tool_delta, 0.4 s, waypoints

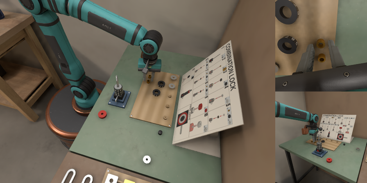R 59 617 592, 0 100 0, -100 0 7, 29. Camera 655, 0 78 63, 100 0 0

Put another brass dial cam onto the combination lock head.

R499499516500500500500
